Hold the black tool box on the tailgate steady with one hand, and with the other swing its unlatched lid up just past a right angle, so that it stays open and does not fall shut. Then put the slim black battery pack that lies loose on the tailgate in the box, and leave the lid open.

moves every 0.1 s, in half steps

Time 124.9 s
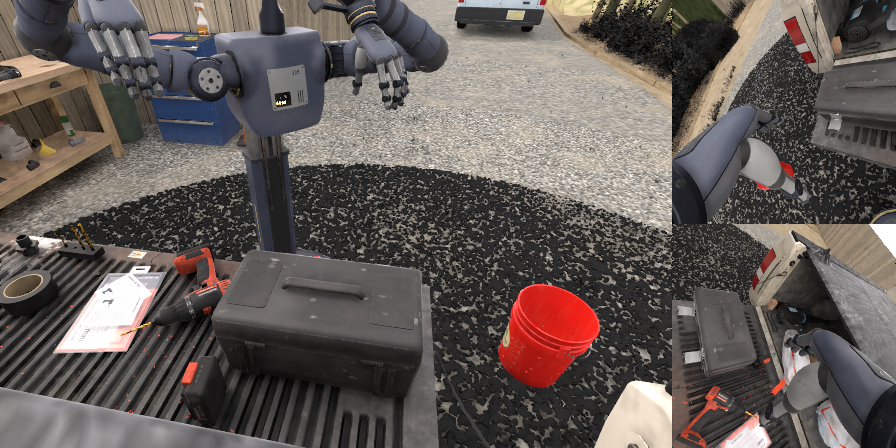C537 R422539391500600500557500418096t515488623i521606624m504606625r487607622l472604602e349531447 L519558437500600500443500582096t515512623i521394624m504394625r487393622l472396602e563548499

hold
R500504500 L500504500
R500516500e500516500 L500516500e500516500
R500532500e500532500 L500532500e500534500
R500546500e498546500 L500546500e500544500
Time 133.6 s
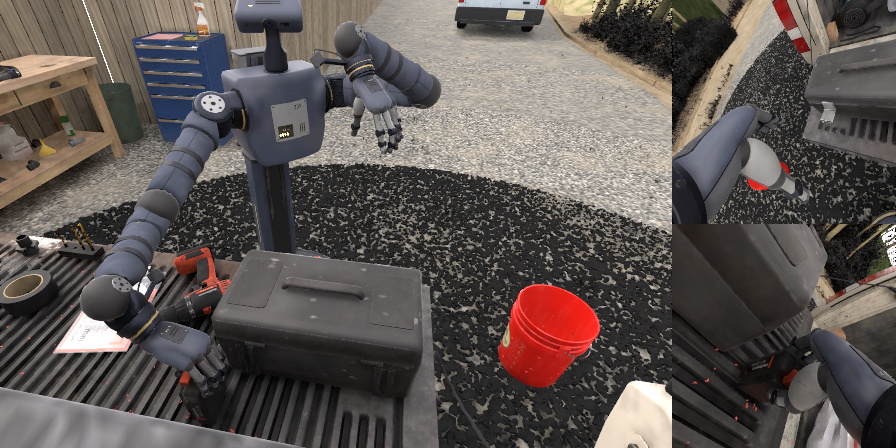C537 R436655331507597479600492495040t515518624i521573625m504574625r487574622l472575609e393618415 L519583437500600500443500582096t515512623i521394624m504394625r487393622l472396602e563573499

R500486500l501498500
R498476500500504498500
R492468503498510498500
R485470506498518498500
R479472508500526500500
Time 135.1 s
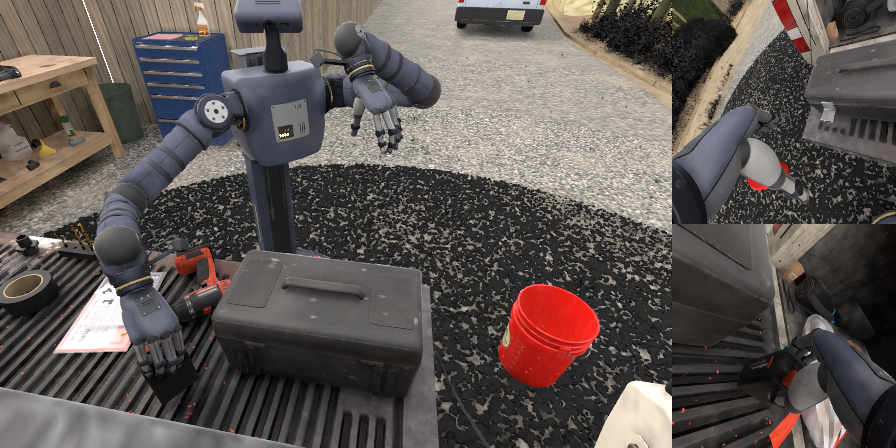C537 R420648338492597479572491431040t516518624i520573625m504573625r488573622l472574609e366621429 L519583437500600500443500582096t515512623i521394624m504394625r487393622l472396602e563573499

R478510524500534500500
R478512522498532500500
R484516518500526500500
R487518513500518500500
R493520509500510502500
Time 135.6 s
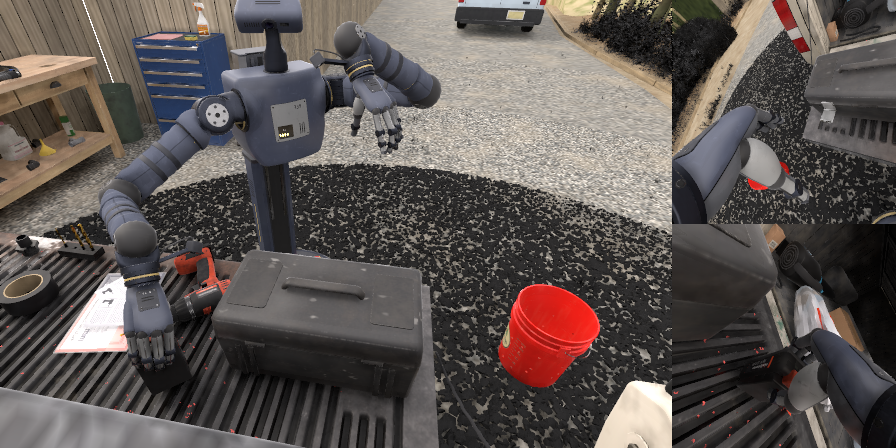C537 R415652343487597481552490415040t516518624i520573625m504573625r488573622l472573609e360621435 L519583437500600500443500582096t515512623i521394624m504394625r487393622l472396602e563573499

R496516504500506502500
R500510502
R500504502t498532490m501492498l500499500
R500502502
hold
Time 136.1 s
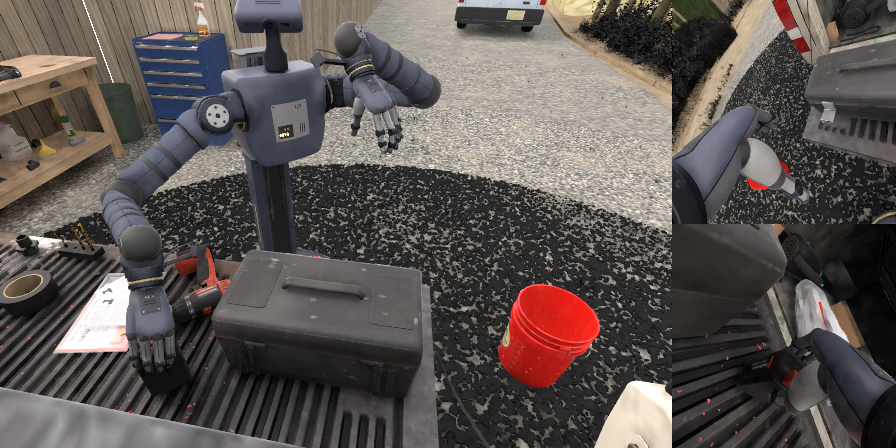C537 R414655343486597482550491414040t516519624i520573625m504574625r488573622l472574609e360623435 L519583437500600500443500582096t515512623i521394624m504394625r487393622l472396602e563573499

hold
R500498500
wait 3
Rt498527493i500485497r500496499 L502502500498500502500t500498501i500502501m500502500r500503500l500502501
R500500500t499512498i500494499m500497499r500498500l500499500 L506506495t500490501i500510501m500511500r500511500l500508504e509496511
Rt500499500i500501500m500501500r500501500l500501500 L509512493496500504500t500489501i500511501m500512500r500512500l500508504e514496517
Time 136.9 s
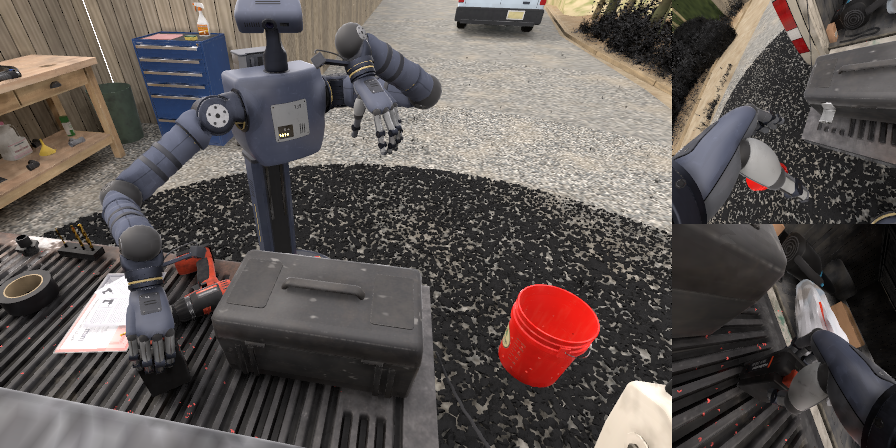C537 R414655343486597482550491414041t516518624i520574626m504574625r487574622l472574609e360623435 L519584437499600499443500582096t515509624i521398625m504397625r488397622l472399604e564573500

Rt500498500i500502500m500502500r500502500l500502500 L513516491495500507500t500487500i500512500m500512500r500512500e518502520
Rt500498500i500503500m500503500r500503500l500504500 L515522488493500511500t500496501i500501500m500501500r500505500l501504502e523508524
Rt500497500i500504500m500504500r500504500l500505500 L518526484491498513500t500485501i500507501m500504500r500504500l501505502e525510527
Rt499491500i500510500m500510500r500510500l500512500 L522532482490498515500t500495500i500502500m500501500r500502500e527524529
R500498502t499484500i500516500m500517500r500515500l501514499 L526536479488500515500t500484499i500509500m500505500e525538526
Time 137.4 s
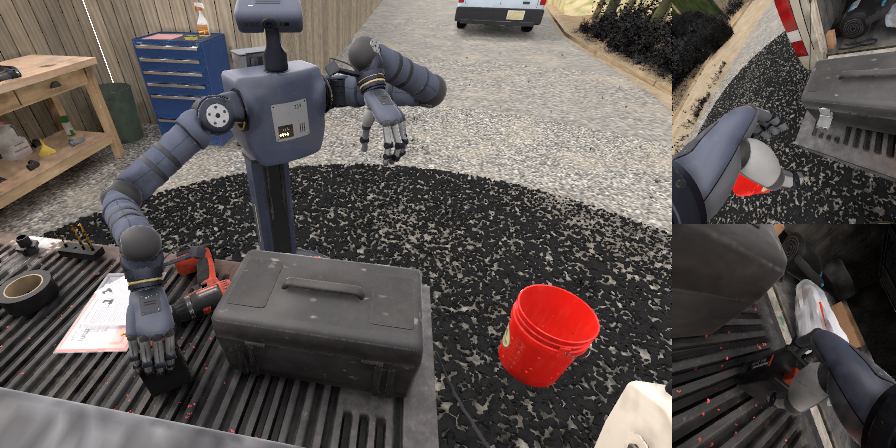C537 R414655343486597482550491414052t516513625i521580626m504580625r487580622l472581609e360623435 L523590432489599492442500582067t515491625i521411626m504408625r488409622l473408608e569576506

R500488502t499481500i500517500m500520500r500518500l500516497 L528538477488500517500t501478497i500512500m500507500
R500478500t500487500i500513500m500513500r500514499 L528538477488500517500t500506500i500499500m500502500
R500456500l500507497 L526540477486498518500
R502436502 L526540477486498518500e514558523
R511424505494498499500r500501500l500502499 L526540477488498517500e512558523
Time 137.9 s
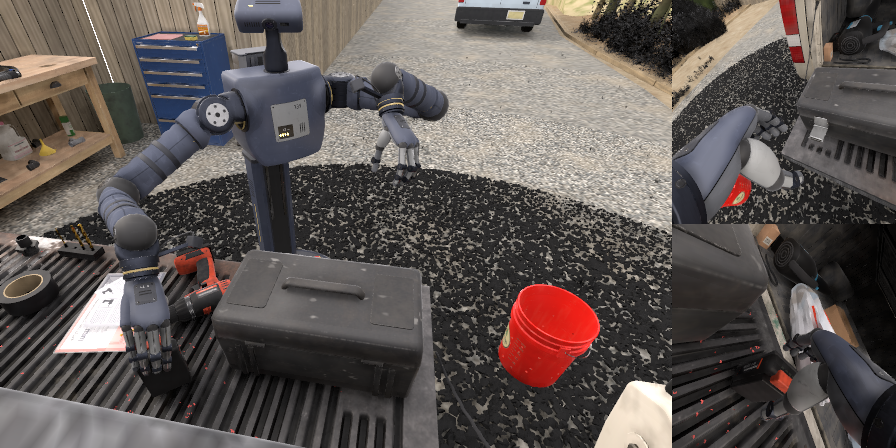C537 R414646343486597482550491414089t515495625i521599626m504598625r487599621l473597606e360619434 L530600426474595481442500581067t515493625i521412626m504411625r488410622l473408608e575589512

R521422510488498497500 L527540475488500515500
R534424516481496494500 L527538475486500516500
R547428523475494493500 L526538477486498518500
R559436528469496491500 L526540477488498517500
R568444531467498489500 L528540477488498517500
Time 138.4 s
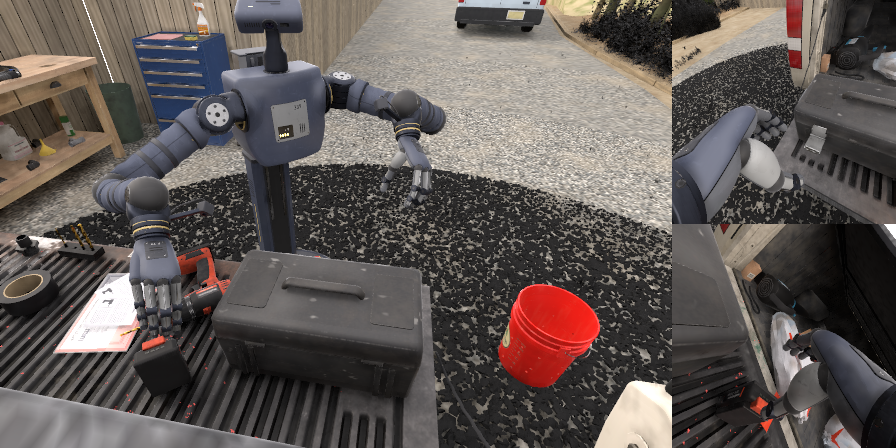C537 R425626348492592462551472419089t515495625i521599626m504598625r487599621l473598606e359617433 L536611419460587470441501581069t515495625i521411626m504411625r488410622l473408608e577602519

R578452534469500489500 L528540477486498518500
R584458537471502491500 L526542475486500518500
R591462541473506493500 L526542475488500517500
R595466544473510493500 L527540475488498517500
R597468544473510491500 L526540477488498517500
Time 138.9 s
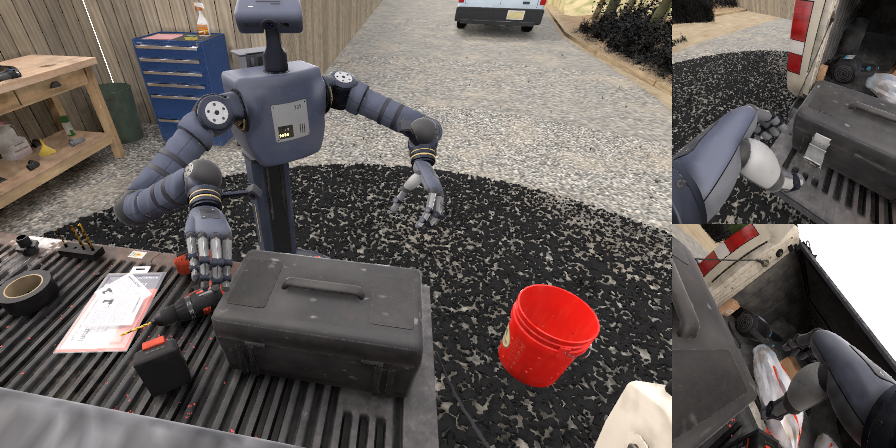C537 R447615357497579439545447428089t515495625i521599626m504598625r487599621l473598606e372629430 L543621411447575460440501580069t515495625i521411626m504411625r488410622l473408608e576613524

R597470544475510491500 L526542477488498517500
R595468544475510491500 L526540475486498518500
R595468544473510493500 L526540475486500518500
R597468542473512493500 L526540475488500515500
R597470542475512491500e608516496 L524540475488498515500
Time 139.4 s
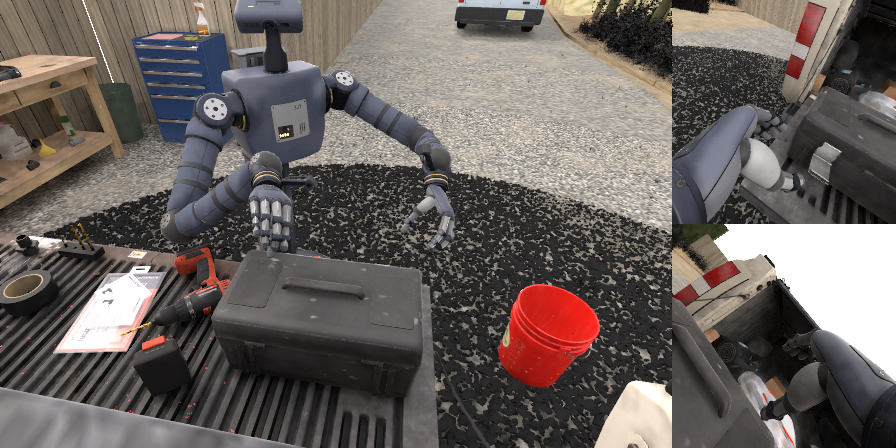C537 R473606368496563422533427440089t515495625i521599626m504598625r487599621l473598606e401639426 L549631405436561452440500580069t515495625i521411626m504411625r488410622l473408608e573622526

R593474544475510491500e601510503 L524542475488498517500
R585480547477510490500e594510510 L522542476488498517500
R570498553483514490500e583516519 L517540474488498515500
R553520559489516489500e569522529 L513540474489498513500
R531544567497516486500e551532541 L509540473489498513500
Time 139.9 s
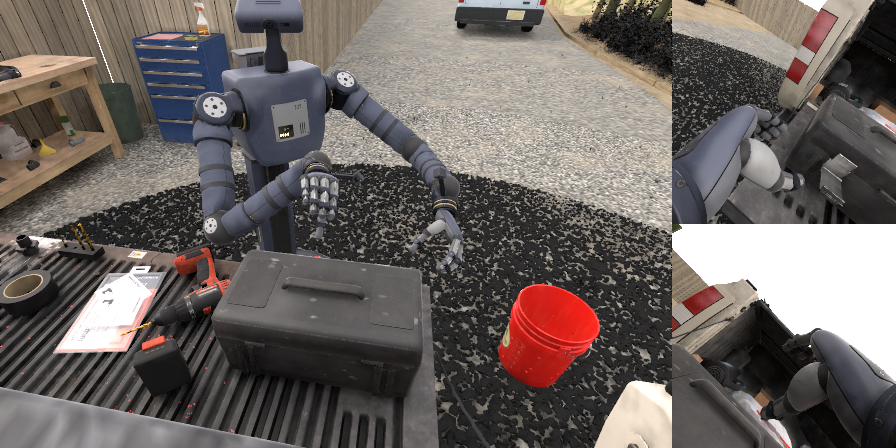C537 R494603382492549413519415451089t515495625i521599626m504599625r487599621l473598606e425643430 L555642397429545446439500579069t515495625i521411626m504411625r488410622l473408608e567630523

R516564573504518483500e540538550 L503542474491498513500
R508572576506518483500 L497540472491498511500
R506576574508520485500 L493538473493500509500
R503578562509520487500 L491536475495500507500
R501578544507518489500 L491532477495498507500
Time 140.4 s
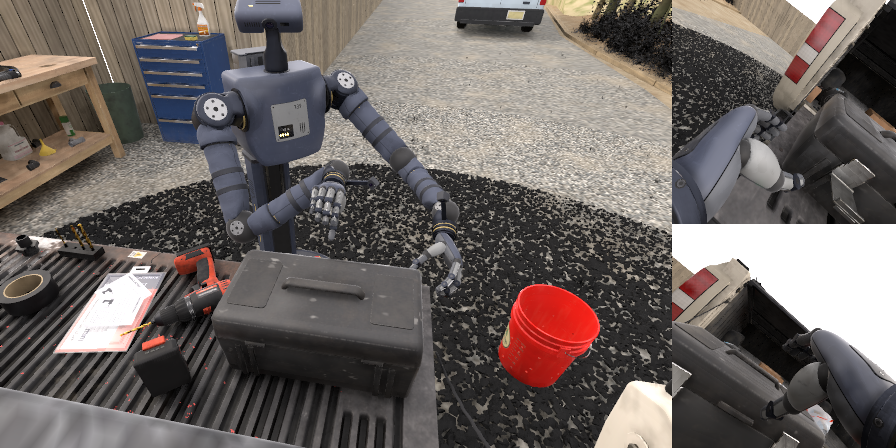C537 R497622401485554418498416445089t515495625i521599626m504599625r487599621l473598606e433653444 L554652390425534443439500579069t515495625i521411626m504411625r488410622l473408608e557637515

R500572520506516495500 L492526481496498504500
R498562500504514500500e506522542 L492520485498500504500
R499546490502512502500e503518532 L495514488498500502500e488500485
R499532488502506504500 L497510492498500502500e495496492
R499514492
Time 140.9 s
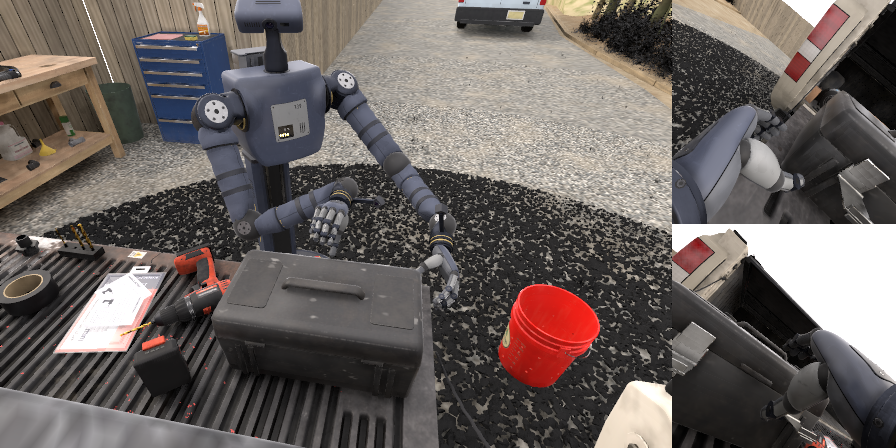C537 R496636402476557421491418444089t515495625i521599626m504599625r487599621l473598606e434658453 L552657386424530441439500579069t515495625i521411626m504411625r488410622l473408608e552638510

hold
R498500500500502500500
hold
hold
R499500494 L496502496
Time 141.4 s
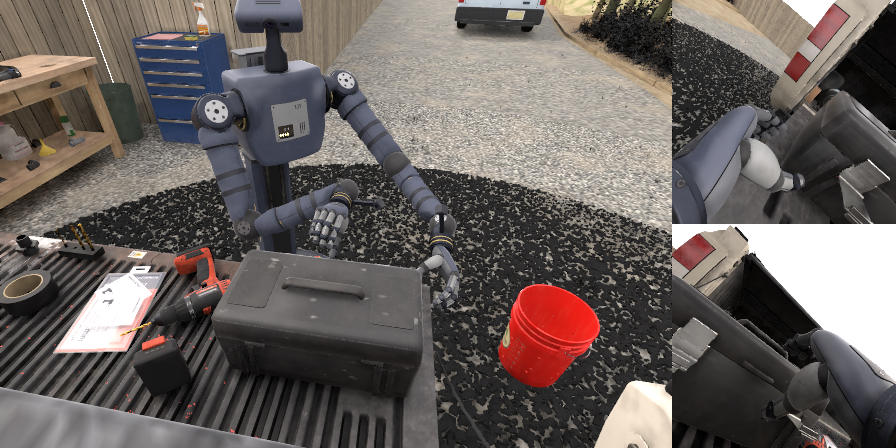C537 R496637402475557422490418444089t515495625i521599626m504599625r487599621l473598606e434658453 L552657386424529442439500579069t515495625i521411626m504411625r488410622l473408608e552638510

R499500486 L491502493
R497500474 L485504488
R494500464 L480506484
R494500458 L474510479
R493500456500500498500 L469510475
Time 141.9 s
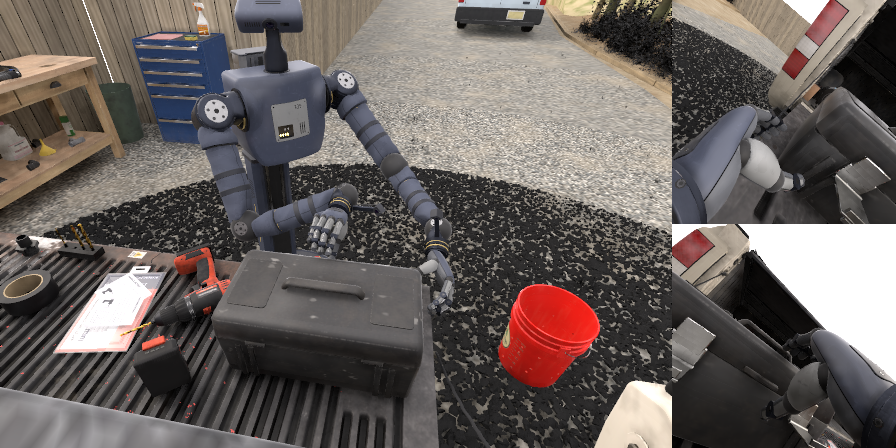C537 R495637394475557422490418443089t515495625i521599626m504599625r487599621l473598606e433657450 L548659383424529442439500579069t515495625i521411626m504411625r488410622l473408608e549638506

R494500458 L471510477498498500500
R494500464 L476508480
R495498476 L483506488
R497498486 L489502491
R499500492
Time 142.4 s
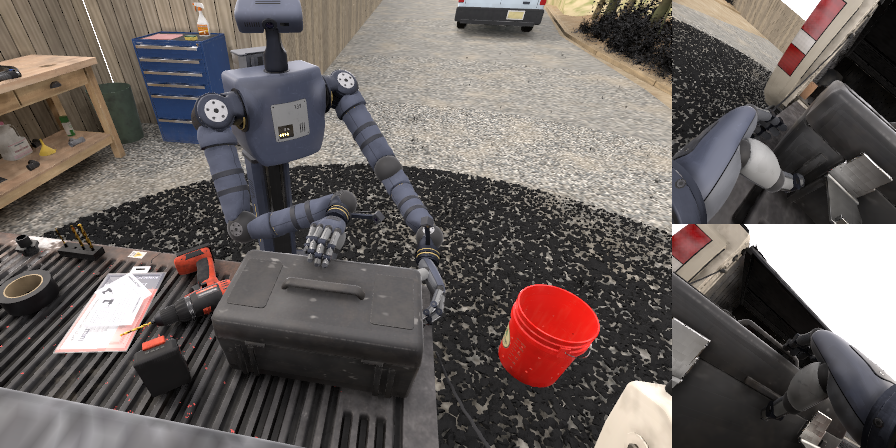C537 R494637386476557422490418444089t515495625i521599626m504599625r487599621l473598606e432656448 L542661378425529441438500579069t515495625i521411626m504411625r488410622l473408608e544638502

hold
R500500500
hold
Rt500503500i500497500m500496500r500495500l500497501 L500500500t500498500i500502500m500504500r500504500l500506501
Rt500504500m500495500 Li500503500m500505500r500505500l500508501
Ri500497500 Lt500497500m500505500r500505500
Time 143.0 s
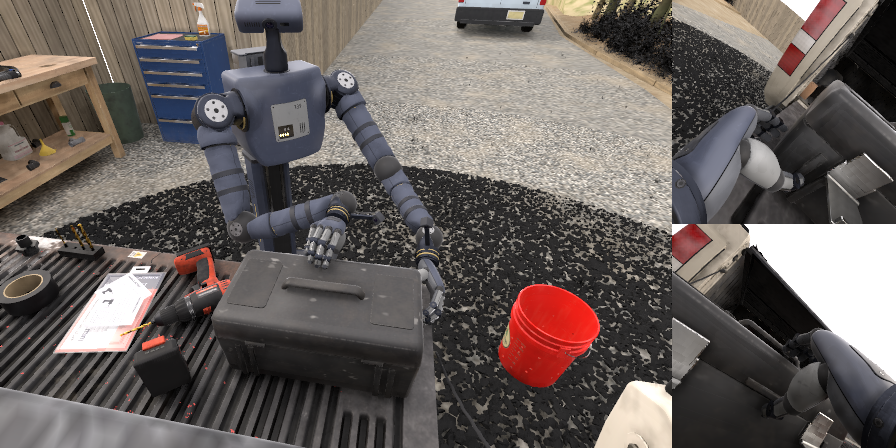C537 R494637386476557422490418444082t515498625i521596626m504595625r487595621l473592608e431656447 L542661378425529441438500579065t515494625i521413626m504415625r488414622l473415609e543638502

Rm500501500 Lt500497500i500503500m500505500r500505500l500505500
Rt500504501m500499500 Li500503500m500505500r500505500l500504500
Rt500501500i500499500 Lt500498500i500503500m500505500r500505500l500504500
Rt500502500i500501500m500499500 Lt500497500i500503500m500505500r500505500l500505500
Rt500503500i501500500r500496500l499501500 Li500504500m500505500r500505500l500505500
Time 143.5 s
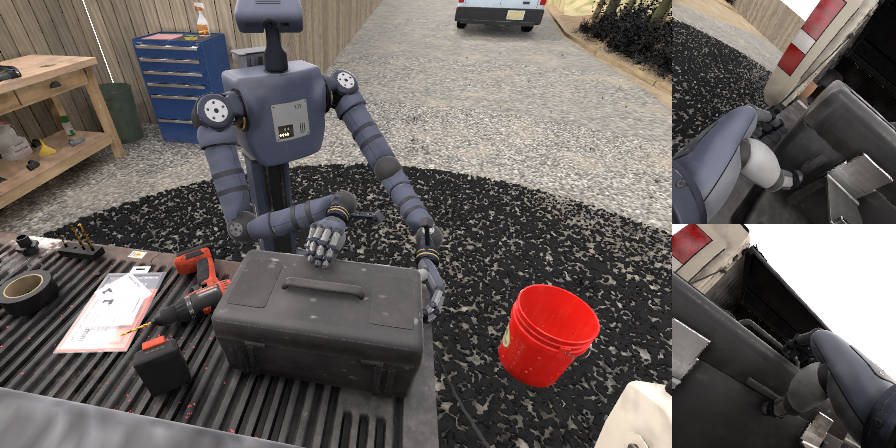C537 R494637386476557422490418444079t515500625i521595626m504594625r487594621l474592608e431656447 L542661378425529441438500579055t515490625i521417626m504422625r488421622l473422609e543638502

Rm500499500l499500500 Lt500497500i500504500m500505500r500505500l500504500
Ri500499500 Lt500497500i500504500m500505500r500505500l500504500
Rt500503500i500499500r500498500 Lt500496500i500505500m500501500r500505500l500505500
Rm500499500 Lt500495500i500501500r500505500
Ri500499500 Lt500495500r500505500l500505500
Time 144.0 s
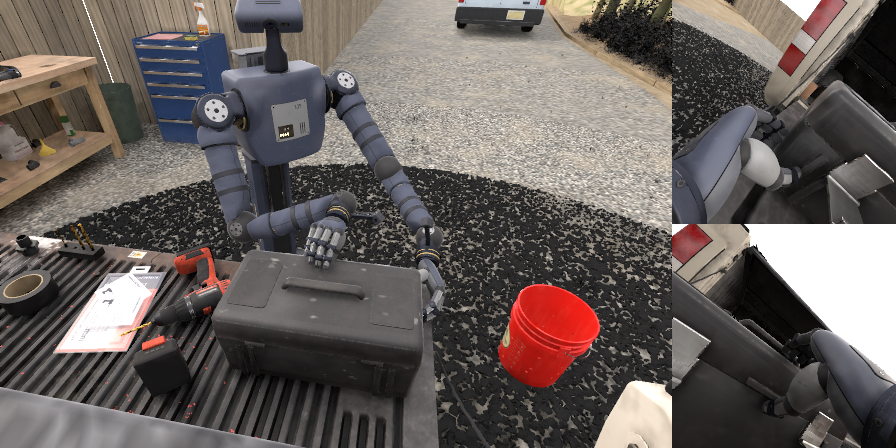C537 R494637386476557422490418443077t515501625i521594626m504593625r487590621l473591608e431656447 L542661378425529441438500579047t515485625i521421626m504425626r488429622l473429609e543638502

Rt500499500m500501500r500504500l500503499 Lt500495500r500505500l500505500
Rt500498500 Lt500497499i500504499m500502499r499500500l500498500
Rl500503499 Lt500496499i500505499r500498500
Lt500496499i500506499m500504499r500498500l500496500
Li500504500m500503500
hold
Lt501496500
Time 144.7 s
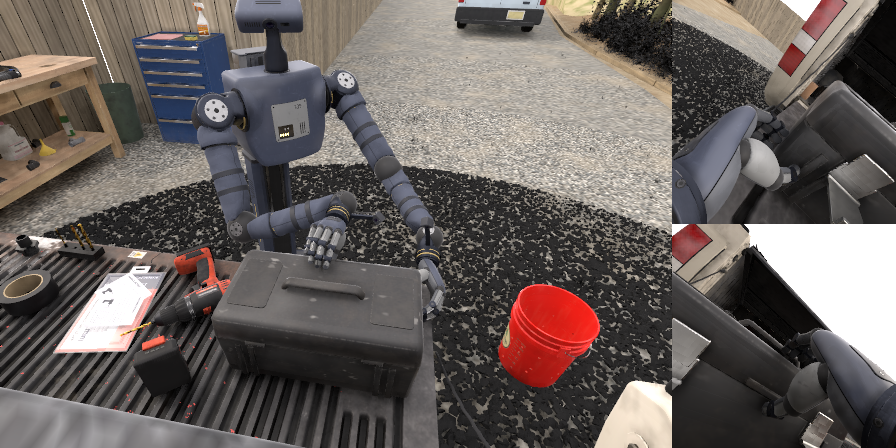C537 R494637386476557422490418444079t515499625i521593626m504594625r487594621l473595607e431656447 L542661378425529441438500578043t515482624i521423625m504426625r487430622l473428609e543638502

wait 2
R498494500500498500500
R498488498
R496480496500498498500
R496470496500496498500t500501500
R495456494500494496500t500504500
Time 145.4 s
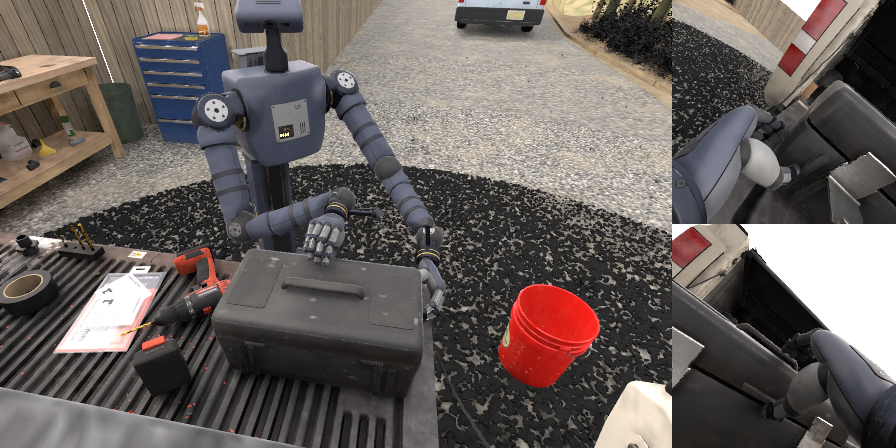C537 R493633385478557421491418443083t516496624i521593626m504594625r487594621l473595607e431655446 L542661378425529441438500579043t515482624i521423626m504426625r487430622l473428609e543638502

R495446488500494496500t499506500e499484476
R492434483499492494500e503478470
R491424475501492492500t499508501e505476469
R490424465503490492500t499507501e507472469 Lt501496499i500504499m500503499r500501500l500501500
R489426457507490491500t500507501e509470467 Lr500502500l500502500
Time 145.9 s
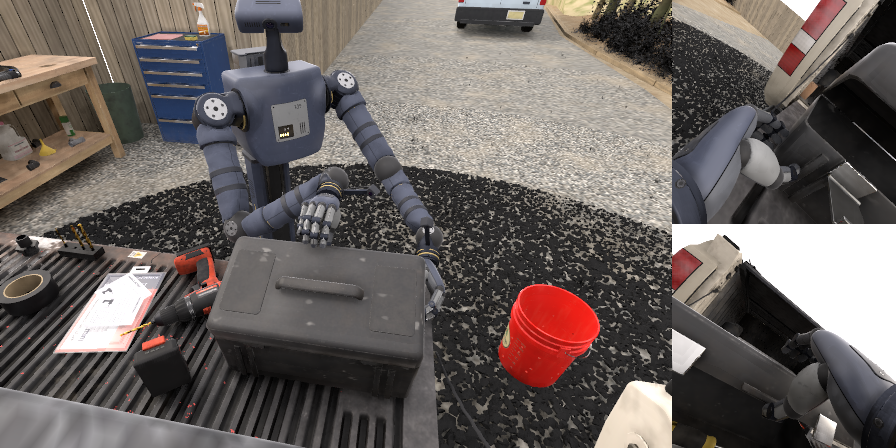C537 R492616380487559421490420441081t514498624i521593626m504594625r487594621l473595607e432650439 L542661378425529441438500579041t515481624i521424625m504427625r487430622l473428609e543638502

R488436445513490491500t500507501e513466466 Li500504500
R485444435521490488500t500507501e515462466 Lt501497500m500503500
R480454428525492485500e508456461
R478462424527492485500e502452458 Lm500502500
R472470423527490489500t500503500
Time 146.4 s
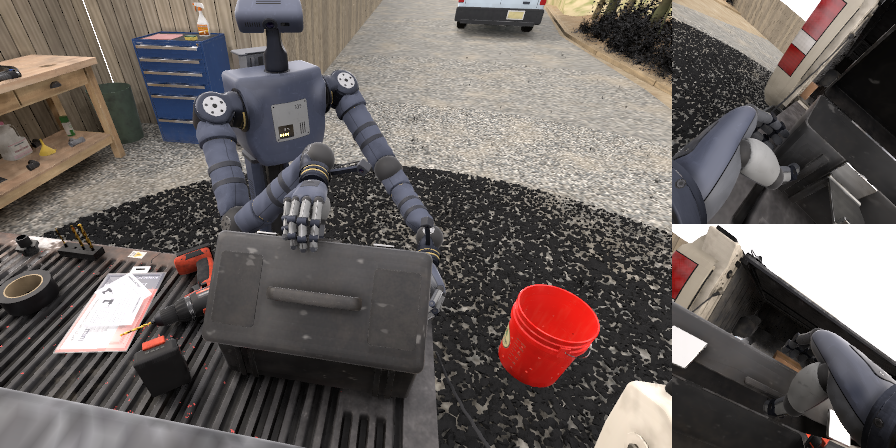C537 R489603363500574433487434426076t515503625i521593626m504594625r487594621l473595607e435639429 L542661378425529441438500579039t515480624i521425626m504428625r487432622l472430609e543638502

R466476423527490491500
R462484424525488493500t500501500
R458488424524488497500t500499500
R452494431520488502500t500498500
R449502437514488502500t500498500
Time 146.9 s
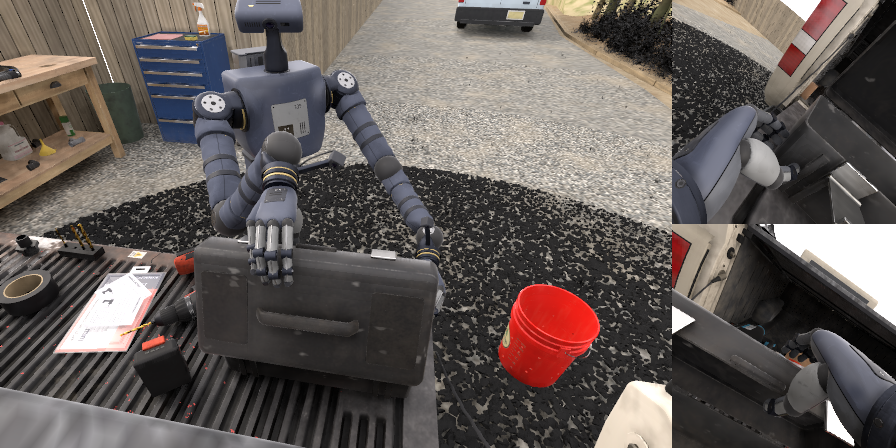C537 R479599344509588453493453412075t515503625i521593626m504594625r487594621l473595607e432628421 L542661378425529441438500578039t515481624i521425626m504429625r487432622l472430609e543638502

R454510445508488503500t500497500
R462514448504492504500
R477516450504496502500
R487518453i500499500
R491520455502500500500i500498500
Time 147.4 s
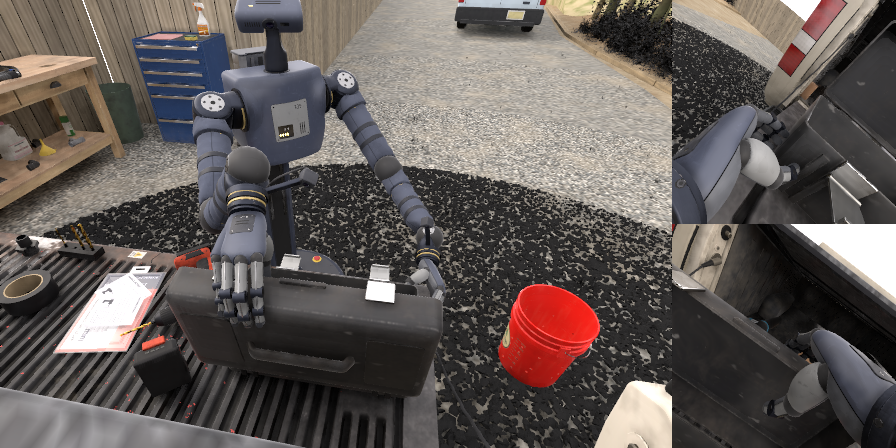C537 R471603330511591459500459409079t515501625i521596625m504594625r487594621l473595607e427624417 L542661378425529441438500578039t515481624i521425626m504429625r487432622l472430609e543638502

R491522457502500500500
R492518467i500496500
R496512478
R499506492500502500500
R500502500i499496500
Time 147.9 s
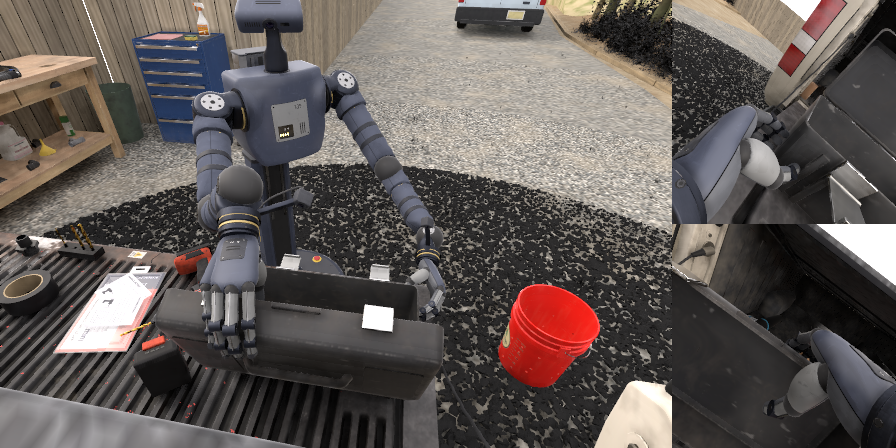C537 R469606322511591460500460408078t515501625i521594625m504594625r487594621l473595607e427621416 L542661378425529441438500579039t515481624i521425626m504429625r487432622l472430609e543638502

hold
hold
R500492500
R498482500i500497501
R495466507500498500500
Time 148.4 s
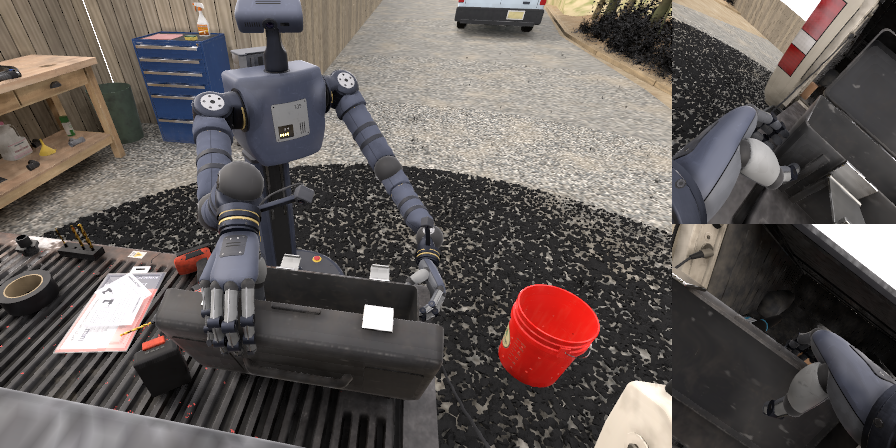C537 R469604322511591461500460408077t515501625i521592625m504594625r487594621l473595607e428620416 L542661378425529441438500579039t515481624i521425626m504429625r487432622l472430609e543638502

R492454515i500499501
R483444532500496502500e487484491
R473446551500492504500i500502500
R461454569500492504500
R450468578501492506500
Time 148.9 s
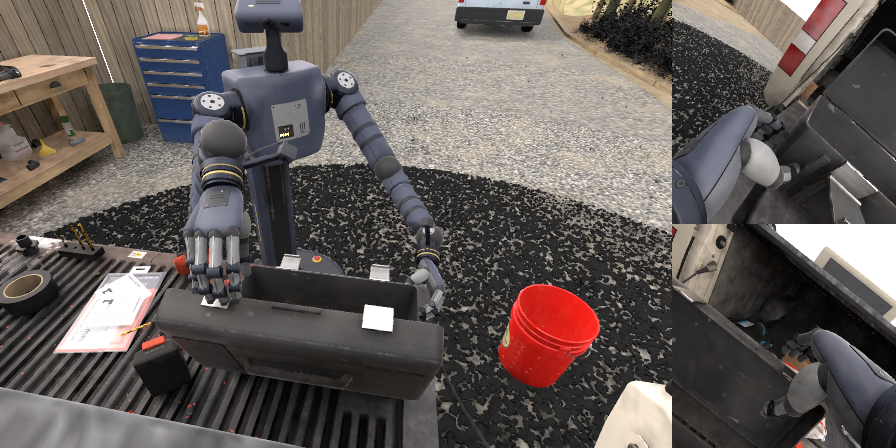C537 R463591334510591461506460409077t515501625i521593626m504594625r487594621l473595607e424618414 L542661378425529441438500579039t515480624i521425626m504429625r487432622l472430609e543638502

R438490579499496508500
R430508576497498508500
R421522573495502509500
R417530569495502509500
R418540557497500510500
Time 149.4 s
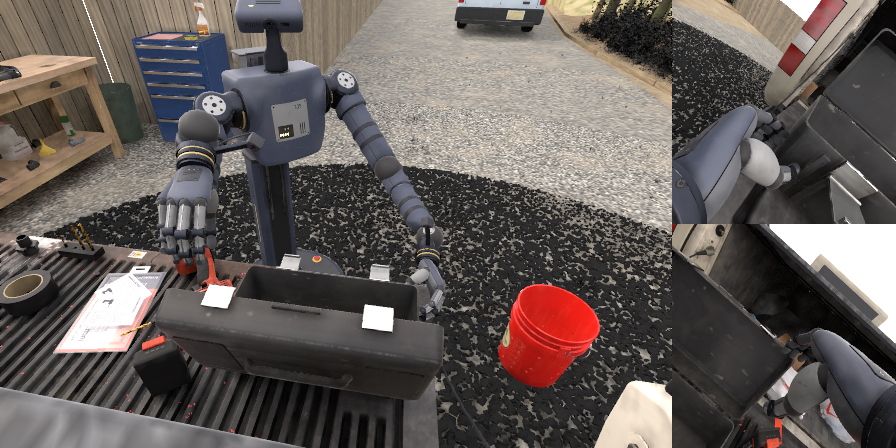C537 R443595354504590456509456411078t515501625i521593626m504594625r487594621l473595607e409630419 L542661378425529441438500579039t515480624i521425626m504429625r487432622l472430609e543638502

R422546539503498510500
R429554514511490509500
R436562489517484508500
R440568470521478510500 Lt499497499
R445572458525476509500
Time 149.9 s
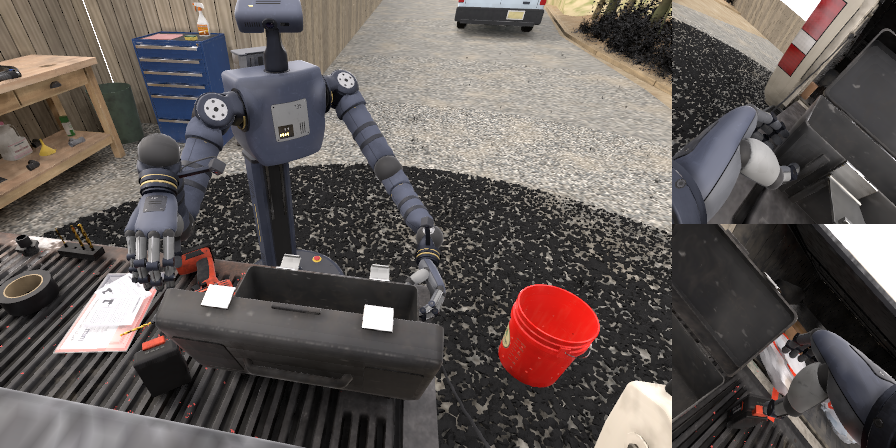C537 R425611353501595468525469408078t515501625i521593626m504594625r487594621l473595607e393638427 L542661378425529441438500579039t515480624i521425626m504429625r487432622l472430609e543638502

R449570455527476507500
R455566459527476507500
R464558466527478509500
R473550473527482511500
R482540480528486513500 Lt501498500
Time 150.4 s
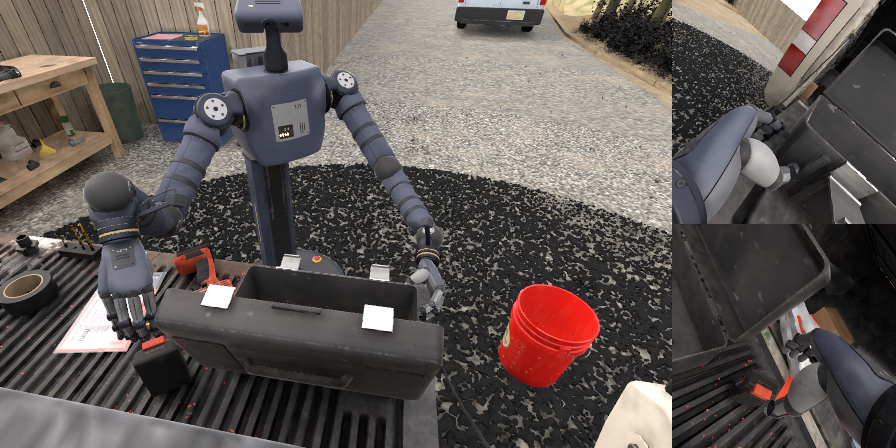C537 R415627345496600494545496411078t515501625i521593626m504594625r487594621l473595607e388633425 L542661378425529441438500578038t514480624i521425626m504429625r487432622l472430609e543638502

R489532487523488512500
R493522493517492508500
R493516495511494507500
R496506496506498503500
hold
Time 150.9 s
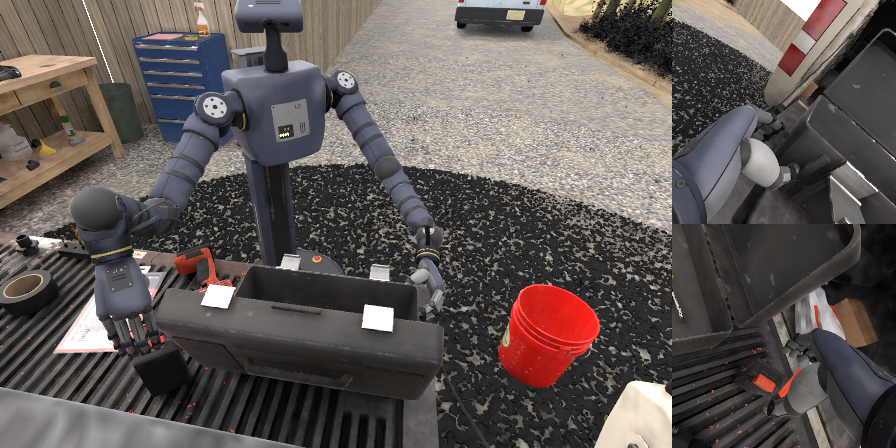C537 R414632343490599506550510414078t515501625i521593626m504594625r487594621l473595607e388627421 L542661378425529441438500578038t515480624i521425626m504429625r487432622l472430609e543638502

hold
hold
R500512500t500501500m500499500r500499500l500499501 Lt500499500i500501500
R500528500t500504500i500499500 Lt500501500i500501500m500501500
R500546500498502500500t500501500i501500500 Lt500502500i500498500m500498500r500498500l500498500
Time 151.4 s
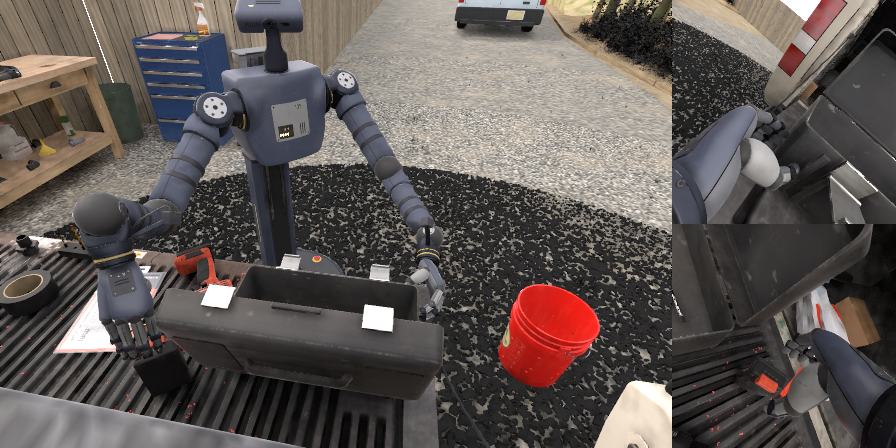C537 R414635343490599506549510414075t515503625i521593626m504593625r487593621l473594607e388629422 L542661378425529441438500578039t515481624i521425626m504429625r487432622l472430609e543638502

R498560498498504500500t500503500i500498500m500499500 Lt500503500i500497500m500497500r500497500l500497500
R498564498t500501500i501500500 Lt500504500i500496500m500495500r500495500l500495500
R498562500500502500500t500504500i500499500m500499500 Lt500508500i500492500m500490500r500488500l500488500
R500554500t500498500 Lt500513500i500485499m500485500r500483500l500482499
R500546500 Li500489499
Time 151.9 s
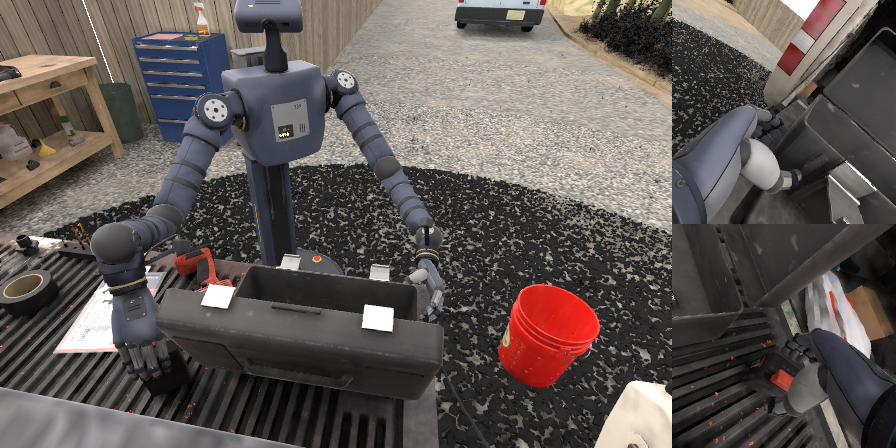C537 R413651343490599505547509412073t515504625i521592626m504592625r487593621l473594607e387636428 L542661378425529441438500579063t514492624i521412625m504415625r487416622l472413609e543638502

R502532502 Li500495500r500491500
R500522502 Li500501500
Ll500499500
R500502500
hold
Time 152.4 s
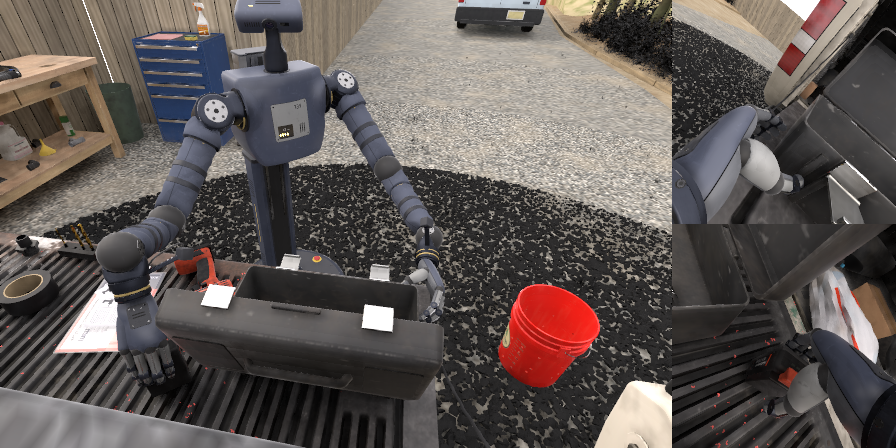C537 R414655343490599505548509413075t515502625i521592626m504592625r487593621l473594607e387638429 L542661378425529441438500579070t514496624i521411625m504411625r487410622l472408608e543638502

Lt501500501
Rt500503500i500497500m500496500r500495500l500492502
Ri500496500m500495500r500494500l500490502
Rt500503500m500495500r500494500l500491501
Rt500503500i500496500m500495500r500495500l500495500
Rt500503500i500496500m500495500r500495500l500496500
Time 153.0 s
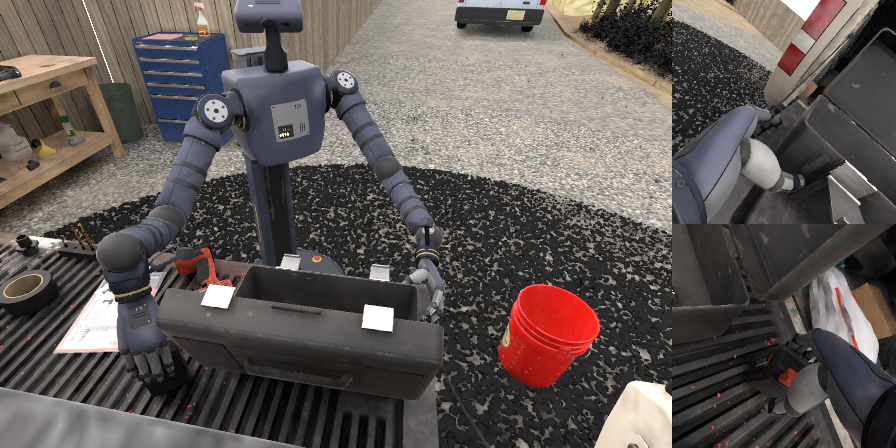C537 R414655343490599505548509413067t515505625i521587626m504586625r487586621l473583609e387638429 L542661378425529441438500579070t515496625i521411625m504411625r487410622l472408608e543638502

Rt500503500i500496500m500495500r500495500l500495500
Rt500503500i500496500m500495500r500495500l500495500
Rt500504500i500496500m500495500r500495500l500495500
Rt500504500i500495500m500495500r500495500l500495500
Rt500504500i500495500m500495500r500495500l500495500
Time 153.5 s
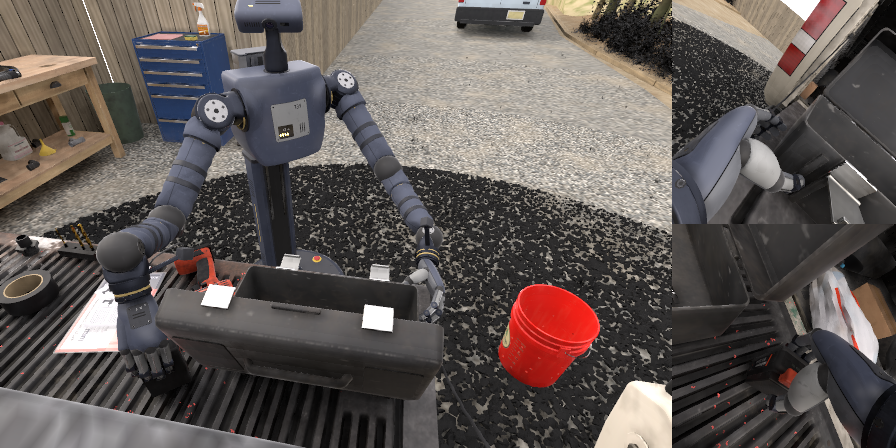C537 R414655343490599505548509413054t515510625i521581626m504579626r488578621l473576609e387638429 L542661378425529441438500579070t515496625i521411625m504411625r487410622l472408608e543638502

Rt500504500i500495500m500500499r500495500l500495500
Rt500504500i500495500m500502500r500495500l500495500
Rt500505500i500494500m500502500r500495500l500495500
Rt500505500i500494500r500495500l500495500
Rt500501500i500497500r500501500l499500500
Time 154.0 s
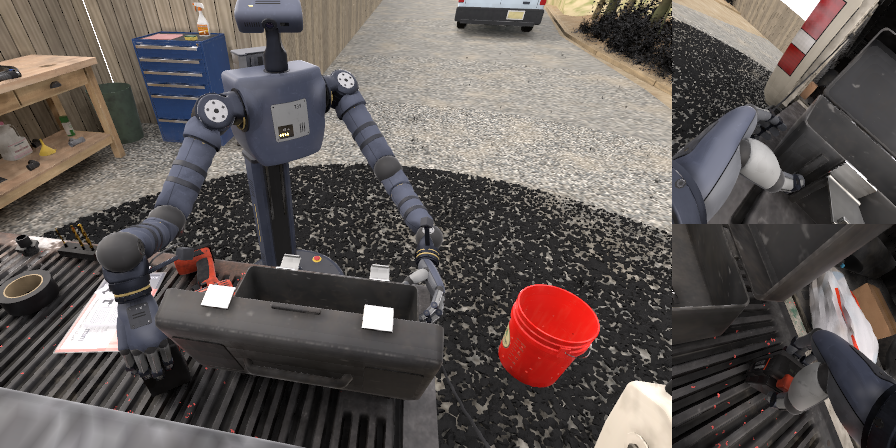C537 R414655343490599505548509413047t515514625i521573626m504579625r487572622l473569609e387638429 L542661378425529441438500579070t515496625i521411625m504411625r487410622l472408608e543638502

Rt501513498i500494498m500497499r500499500l500504500
Rt502525495i500489497m500494499r500498500
Rt502533491i499483496m500491498r500496499
Rt502530492i499482496r500495499l500499500
Rt502531492i499478495m500492499r501493498
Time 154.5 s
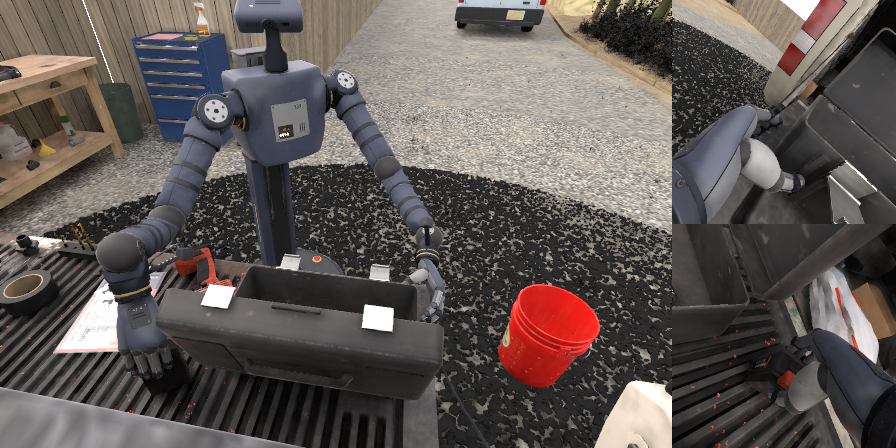C537 R414655343490599505548509413041t515519624i521575626m504575625r487573622l473572609e387638429 L542661378425529441438500579070t515496625i521411625m504411625r487410622l472408608e543638502

R500492500 L504498504
R500482502r501494499l500498500 L511496509
R500462504498502500500t501531491m500494498 L520492518
R503442510 L529486527
R506422519496502498500 L536478538
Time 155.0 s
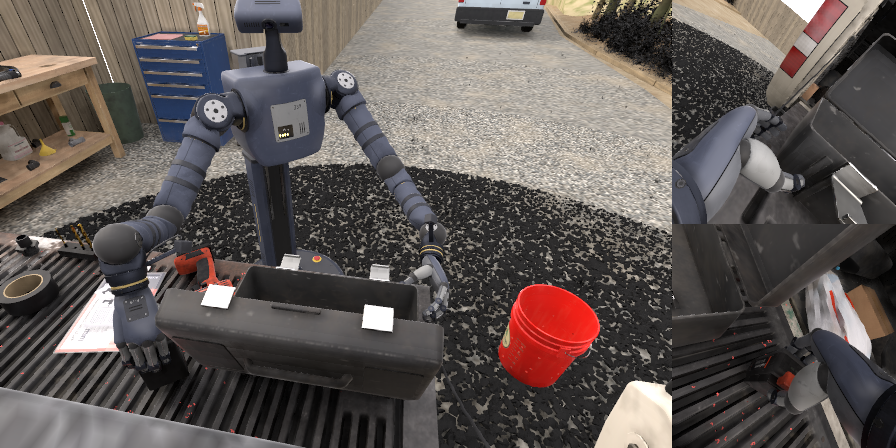C537 R414649344490599505547509412041t516518624i521574626m504574625r488572622l473570609e387637428 L546659381425529441438500579070t515496625i521411625m504411625r487410622l472408608e547638505

R509412529494504497500 L537472546
R514408539489504495500 L534464555e557498562
R521410550487504493500 L529458561
R530416559485506492500 L523456562
R541426564483508492500 L516460557
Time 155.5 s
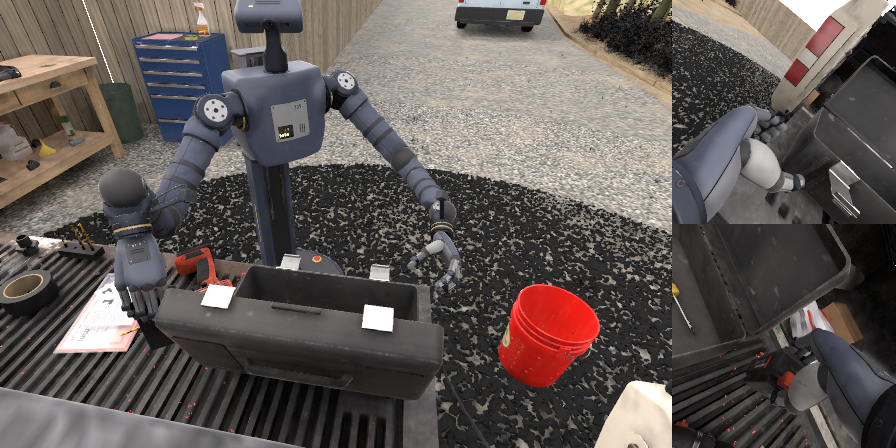C537 R419627354496600495543497410041t516518624i521574626m504574625r488572622l473570609e386636427 L554650395425529440438500578070t515496625i521411625m504411625r487410622l472408608e561638522

R553440563483506492500 L510470541
R566452557485506494500e518506498 L507480525
R581468546489506495500e517496490 L503490512
R590482535494504497500e531494485
R599492526498504498500 L500500502
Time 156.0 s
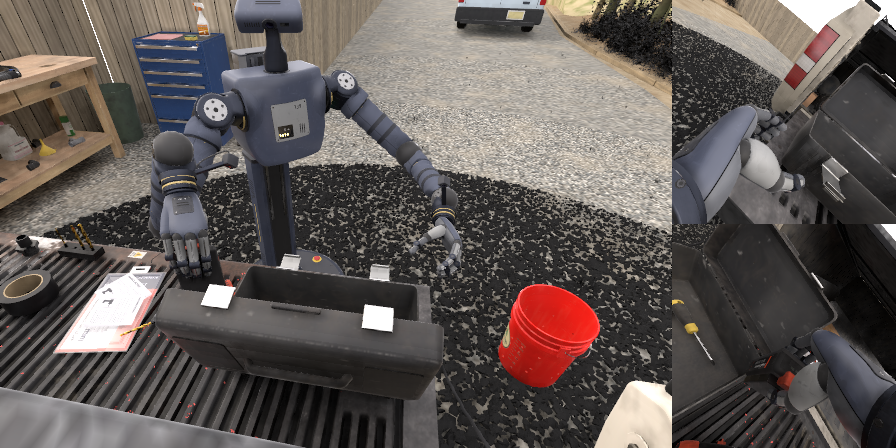C537 R437616367500599483538484409041t516518624i521574626m504574625r488572622l473570609e391636426 L556645401425529441438500579070t515496625i521411625m504411625r487410622l472408608e565636528

R605494521498504498500
R607496519498504498500
R607498519
R605500519500504500500t500532491m501494498l500498500
R600502517500504500500
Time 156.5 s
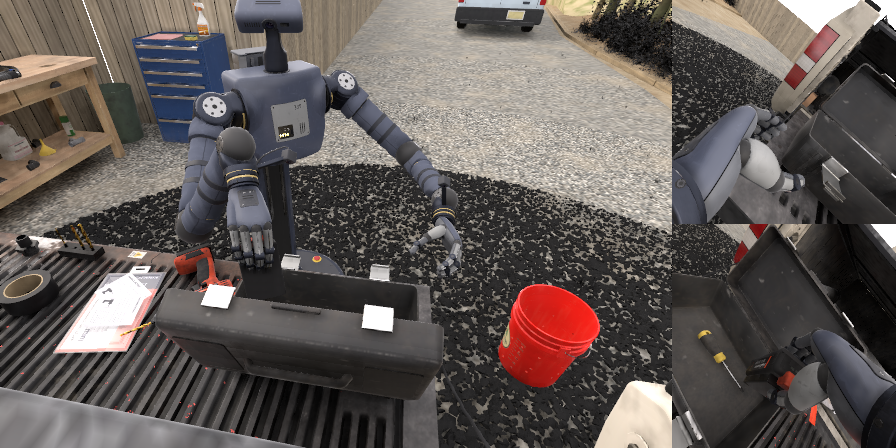C537 R466616372500598482534483407041t516518624i521573626m504574625r488572622l473570609e411635422 L556645401425529441438500579070t515496625i521411625m504411625r487410622l472408608e565636528

R594508514502504500500
R583516509504502500500
R567524505506502501500
R550526501506502503500
R534520500506502501500
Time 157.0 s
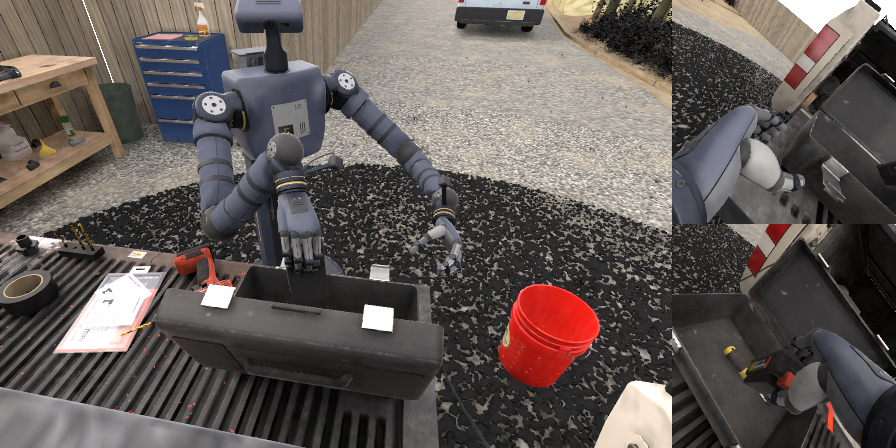C537 R486622374498599487532488406041t515518624i521573626m505573625r488572622l472570609e426633423 L556645401425529441438500579070t515496625i521411625m504411625r487410622l472408608e565636528

R522512500504500502500
R510504501
R502498502500500500500
hold
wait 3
Rt499532491r500494498l501499500
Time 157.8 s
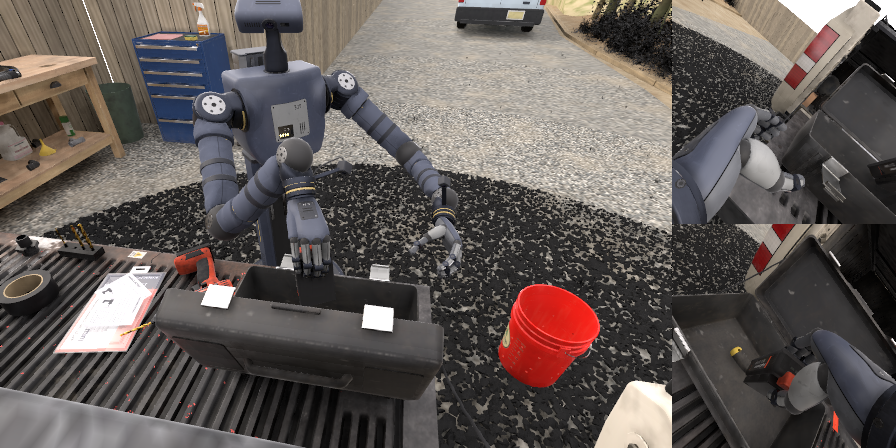C537 R489624374497599489531490406041t515518624i521573626m505573625r488572622l472570609e428633423 L556645401425529441438500579070t515496625i521411625m504411625r487410622l472408608e565636528

hold
R498494502
hold
hold
hold
R500510500502500502500
